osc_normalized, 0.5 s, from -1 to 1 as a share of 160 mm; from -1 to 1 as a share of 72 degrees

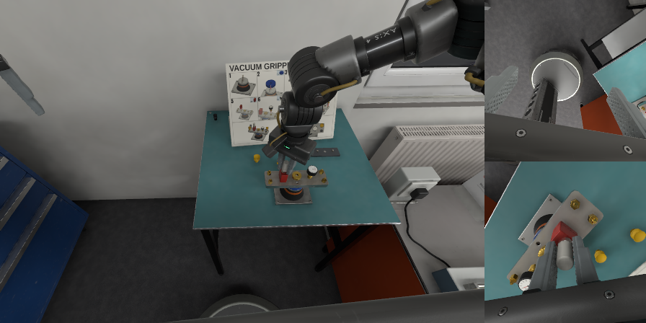R 486 -163 135, 0 0 -100, 66 75 0, 19. L 391 340 421, 0 0 -100, 61 -79 0, 110. Base. Camera 126 -7 622, 63 -5 -78, -9 -100 0

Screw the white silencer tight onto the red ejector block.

[0.001, -0.001, 0.002, 0.000, -0.003, -0.041, 0.70, 0.000, 0.000, 0.000, 0.000, 0.000, 0.000, -1.00, 0.000, 0.000, 0.000]
